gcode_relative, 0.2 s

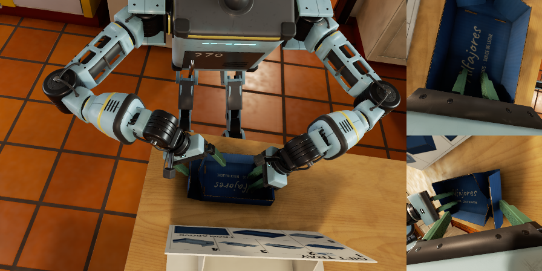R 499 -88 81, 5 57 -82, -8 -82 -57, 110. L 515 67 17, -4 -43 -90, -99 10 0, 31. Base. Camera 982 -192 942, -56 11 -82, 6 99 9

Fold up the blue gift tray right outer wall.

T1 G91 G1 X0.9 Y2.9 Z3.7
